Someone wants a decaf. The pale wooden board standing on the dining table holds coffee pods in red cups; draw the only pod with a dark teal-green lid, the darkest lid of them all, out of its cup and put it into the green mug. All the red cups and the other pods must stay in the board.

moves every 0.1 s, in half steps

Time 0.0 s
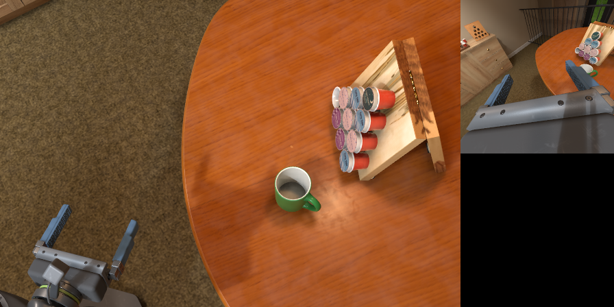C567 R436708312526528593597494475110

R500500500500500500460
R510504508498502501460
R526510518499506502460
R544516532497510505500
R559522542494514508500
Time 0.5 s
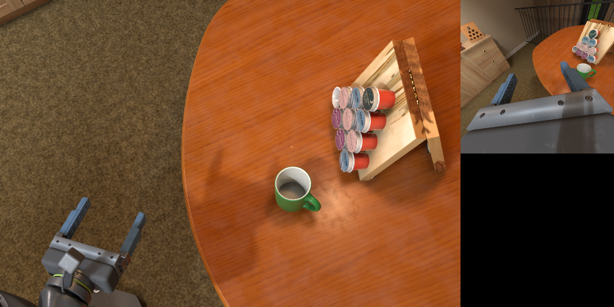C567 R442711317529530591595495471080

R572528553492518510475
R580530557492522510500
R585532560492524510500
R587532562492526510500
R587534562492526510500
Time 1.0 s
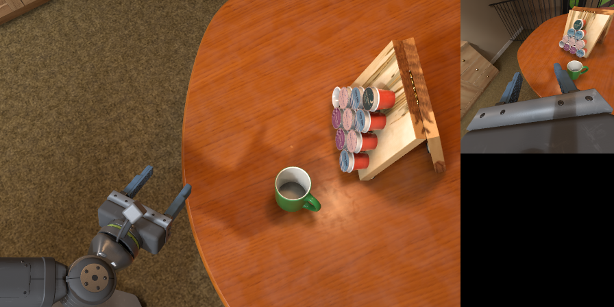C567 R463719333543540581588502453066

R585534562492526508500
R587534562492528508500
R585532562492528508500
R585532562492530508500
R585534562493530506500
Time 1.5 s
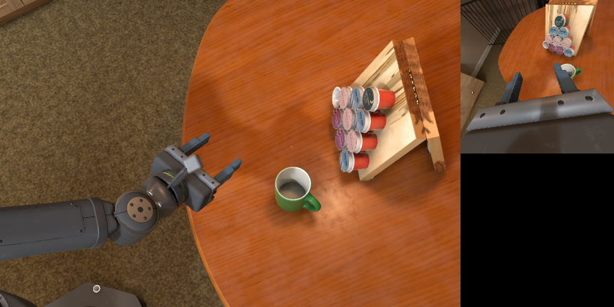C567 R486728350557549566574504432066

R585534560493530504500
R585534560493530504500
R585534562495532503500
R585532560496534501500
R587534562496534501500
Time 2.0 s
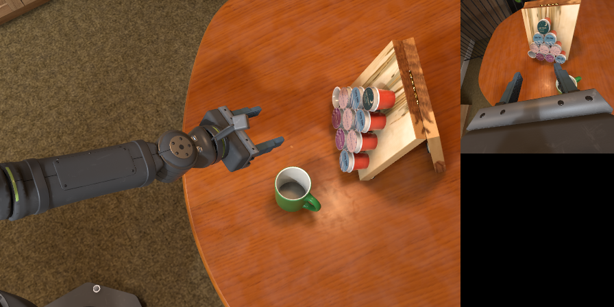C567 R507737366571554545552502415066

R586532560496534499500
R588532557497536497500
R588530557498538494500
R587530553500536494500
R581530547500534494500
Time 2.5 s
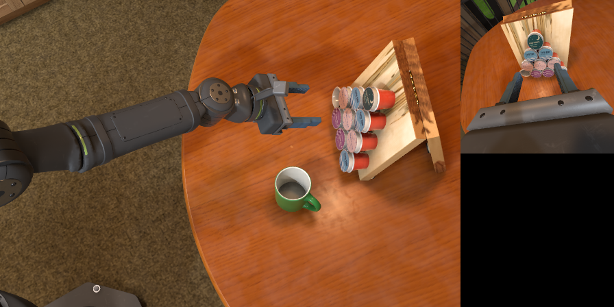C567 R529746380583552520524500403066

R574528536500530494500
R568524529501524496500
R554516517501514498500
R541512508
R525506501
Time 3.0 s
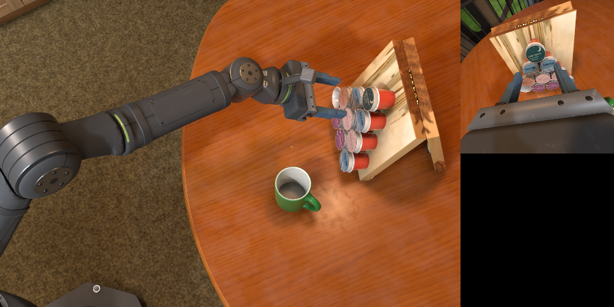C567 R543751385586551508509500400066

R515502500
hold
hold
hold
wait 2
R517506502
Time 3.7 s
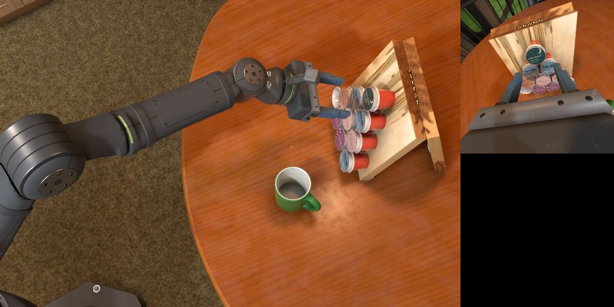C567 R544751385586550508510500400066

R534510503
R547516504501500498500
R549514504
R545514505
R535508505
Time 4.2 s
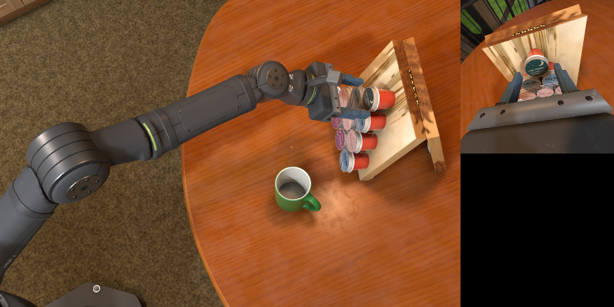C567 R556755387586549509510500400066

R523506502
R515504500
hold
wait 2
R500500500500500500481
hold
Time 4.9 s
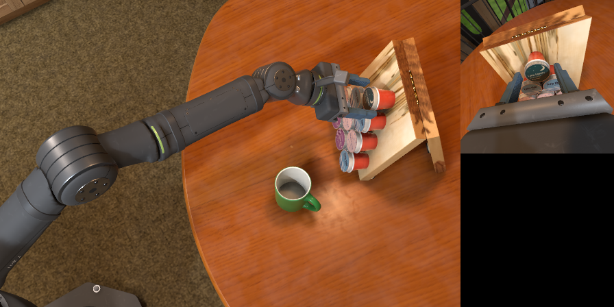C567 R558755387587549509510500400066

hold
hold
hold
hold
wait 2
R494496500
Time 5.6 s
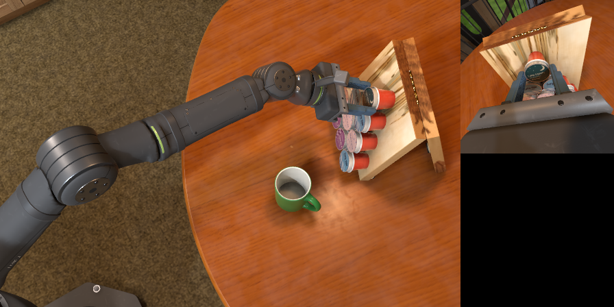C567 R558755387587549509510500400050

R483494498
R472492497
R466492497
R458486497
R450486493501502502500
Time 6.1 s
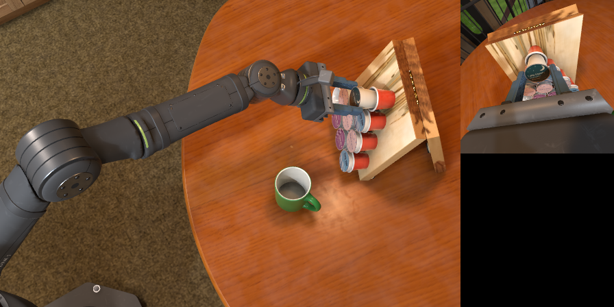C567 R549753386587549509510500400050

R440484479503510510500
R438484463504518515500
R441484450504524522500
R447488442505526526500
R451490441503526526500
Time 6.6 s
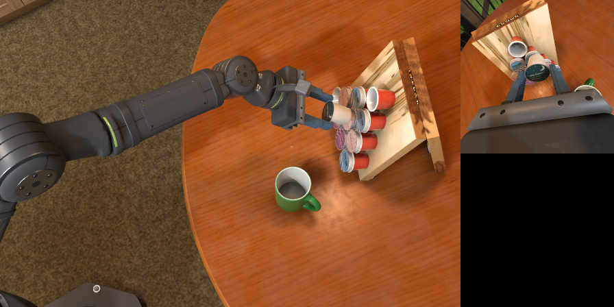C567 R535749374578562496492504400050

R453492440503524528500
R455496442504524530500
R459496441504524530500
R460500442504522530500
R460504444504522530500
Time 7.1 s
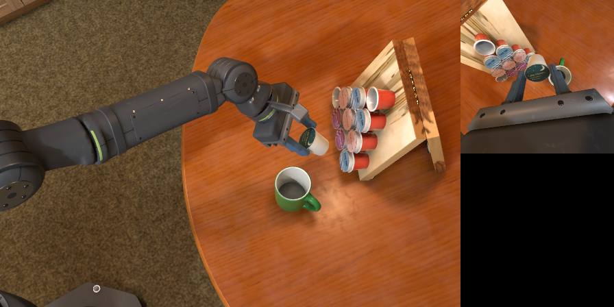C567 R523748359558580485471503404050

R461516448506522531500
R463530456506520529500
R472548464506516523500
R481562476505512517500
R493556488
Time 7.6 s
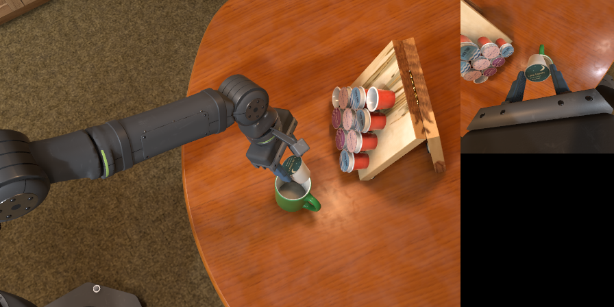C567 R516759350538591482457500410050

R498540499
R500520500
R500510500
hold
hold
R496516501
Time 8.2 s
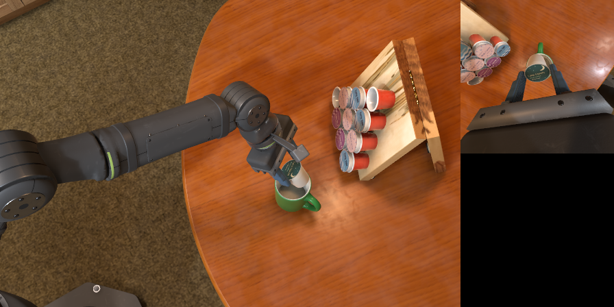C567 R516763350538591482457500410050

R494534502
R494548502
R498550501
R500550500
R500542500
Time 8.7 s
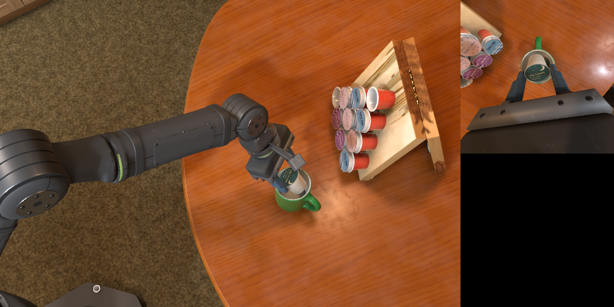C567 R515775350538591482457500410050

R500526500
R500518500
R500506500
hold
hold
R500500500500500500516
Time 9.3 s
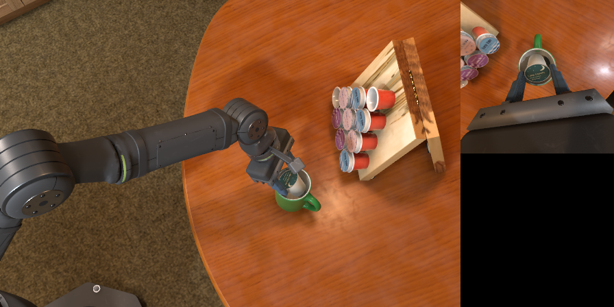C567 R515778350538591482457500410050

hold
hold
hold
R500496500
R500484500501500498500
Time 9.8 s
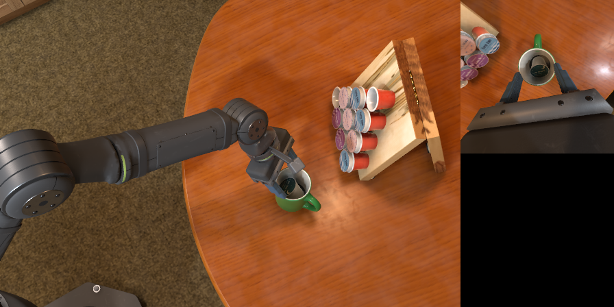C567 R515778350538591482457500410066

R500468500504500493500
R500446500507500481500
R498428499511500472500
R491414496514500469500
R486412493516500469500
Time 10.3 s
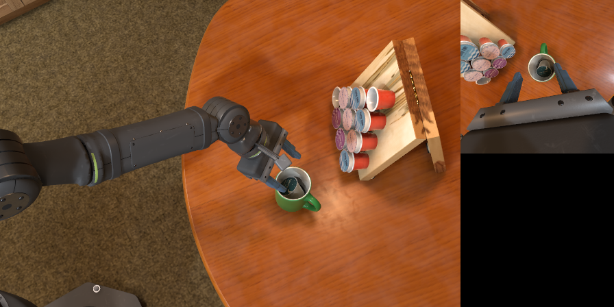C567 R515763350553584489458515410066

R481420491516500467500
R478432489514500469500
R481452491510500477500
R486472495506500484500
R493488498504500491500
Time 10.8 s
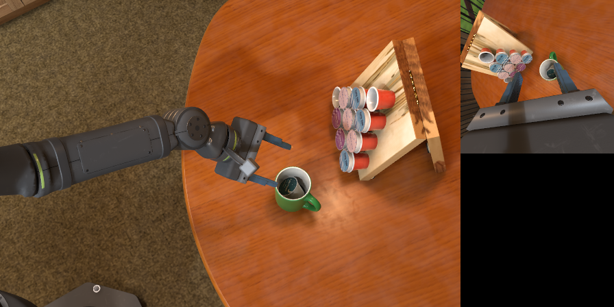C567 R510747348572570498464534413066

hold
hold
hold
hold
hold
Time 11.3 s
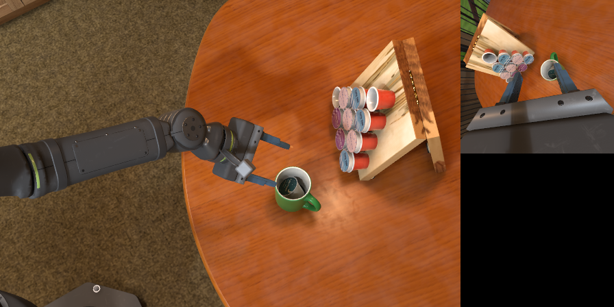C567 R510747347573569498465535413066

hold
hold
hold
hold
hold
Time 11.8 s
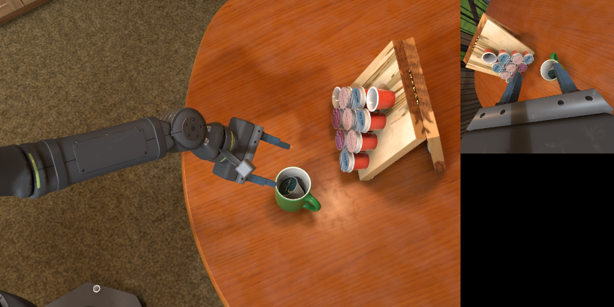C567 R510747347573569498464535413066

done
